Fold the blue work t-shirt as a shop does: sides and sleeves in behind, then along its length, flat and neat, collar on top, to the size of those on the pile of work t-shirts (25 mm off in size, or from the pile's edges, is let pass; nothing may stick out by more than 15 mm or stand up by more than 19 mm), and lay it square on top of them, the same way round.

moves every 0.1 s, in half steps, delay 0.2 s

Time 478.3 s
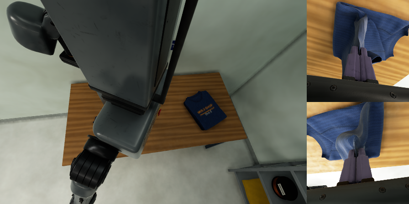C563 R451752375507597475597500525005e485653448 L465753319493596526403500475003e432703227

hold
hold
hold
hold
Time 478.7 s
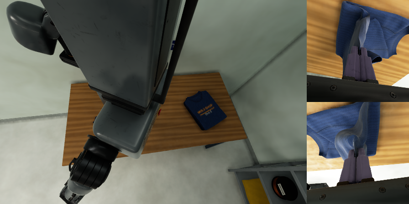C563 R454751375507596473597500525005e487652449 L469751320493596526403500474003e427703231

hold
hold
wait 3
R505496502 L505490502
R512492504503498501500 L510480503497500499500
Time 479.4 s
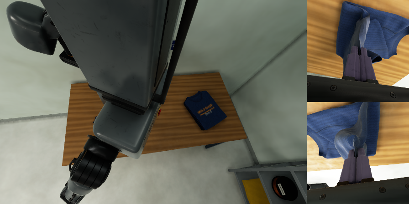C563 R454751375507596473597500525005e487652449 L468751320493596526403500474003e427703231

R518490506 L513472505
R521490504503500501500 L519470505497500499500
R525488507504500500500 L521472504496500500500
R527490508504500500500 L525474507
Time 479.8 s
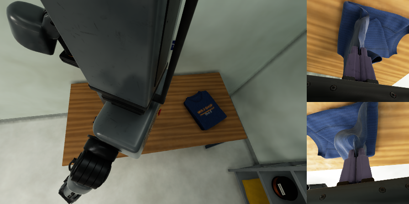C563 R457750376507597475597500526005e490651450 L471747321493597525403500474003e423702238

R529494508504500500500 L527480508497500497500
R531496507504500500500e518490508 L529488508495502498500
R533496508 L533496508
R532496509 L536498509
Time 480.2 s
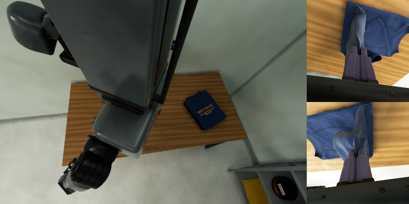C563 R463748378506597478597500526005e494649451 L476742323494597522403500474003e423704246

R532498509502500499500 L539498510
R532500509 L539500510497500499500
R530500509 L536500509
R529500508501500502500 L535500507
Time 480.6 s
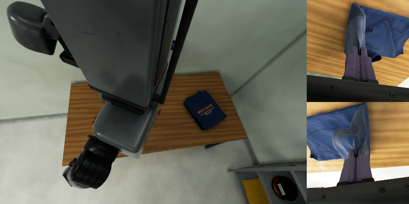C563 R470747380506598479597500526005e501648452 L484741325494598521403500475003e425706254

R524500505 L531500507
R521498504 L526498506
L515500505
R503500501
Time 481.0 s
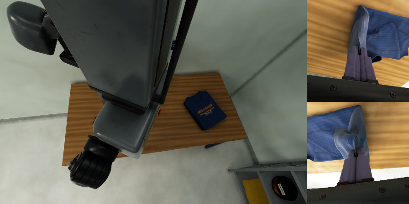C563 R476747381505598480597501526005e508647453 L491741327495598520403500475003e428707260

hold
hold
hold
hold
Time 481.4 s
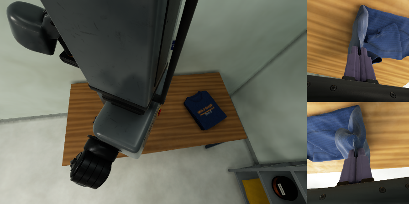C563 R477747381505598480597501526005e508647453 L493742327495598520403500475003e429707261

hold
hold
hold
hold
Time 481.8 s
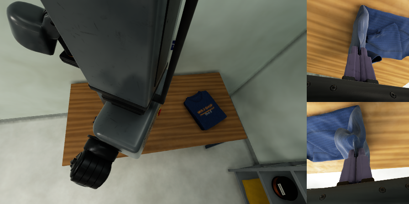C563 R477747381505598480597501526005e508647453 L493742327495598520403500475003e429707261

hold
hold
hold
hold
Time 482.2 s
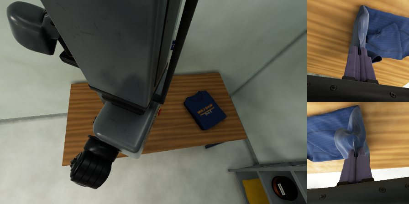C563 R477747381505598480597501526005e508647453 L492742327495598520403500475003e429707261

hold
Le513506484
Le525512466
Le531514459
R500500500502500499500 Le533512460
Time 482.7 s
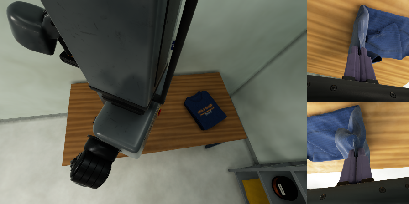C563 R477747381505598480597501526005e508647453 L492742327495598520403500475003e432709257

Le535510464
Le536508466
R498500501 L497500499e535508469
R488502498 L488500496e522504469
